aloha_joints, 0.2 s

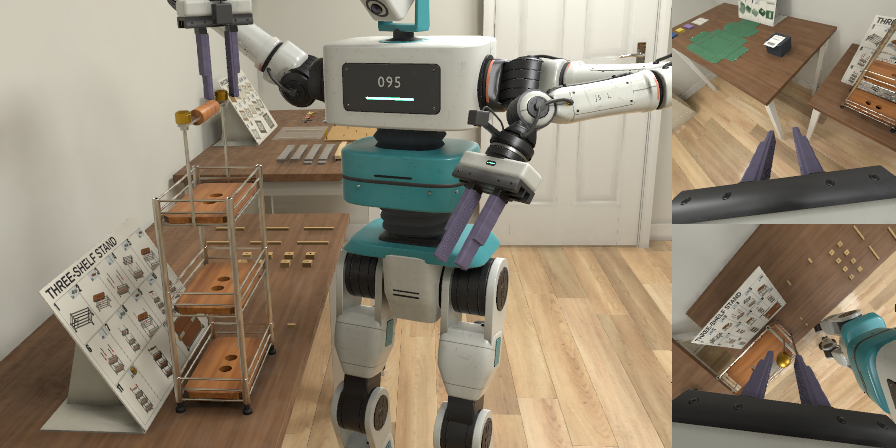R joints -19 130 55 107 -44 102 -9, 335 -262 541, 1 0 -100, -84 55 0, 38. L joints 116 77 -118 133 69 -49 36, 472 233 325, 57 -29 -77, -46 -89 0, 32. Torso joints 400. Base. Camera 1500 557 729, -85 -43 -31, -44 90 -4
[2.016, 1.342, -2.060, 2.313, 1.213, -0.861, 0.637, 0.25, -0.333, 2.269, 0.965, 1.863, -0.776, 1.785, -0.152, 0.30, 0.400, 0.000, 0.000, 0.000]

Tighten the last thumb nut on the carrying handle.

[2.016, 1.342, -2.060, 2.313, 1.213, -0.861, 0.636, 0.25, -0.333, 2.269, 0.965, 1.863, -0.776, 1.785, -0.153, 0.25, 0.400, 0.000, 0.000, 0.000]
